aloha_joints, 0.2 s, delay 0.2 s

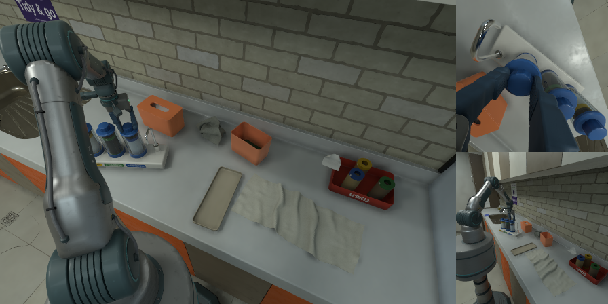R joints -49 45 86 0 49 0, 436 475 206, -1 0 -100, -76 65 1, 40. Torso joints 391. Base. Camera 49 -263 901, 56 33 -76, 53 -85 1
[-0.862, 0.789, 1.503, 0.007, 0.856, -0.007, 0.45, 0.391, 0.000, 0.000, 0.000]

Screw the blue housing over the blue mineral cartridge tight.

[-0.861, 0.804, 1.471, -0.002, 0.865, 0.473, 0.34, 0.391, 0.000, 0.000, 0.000]
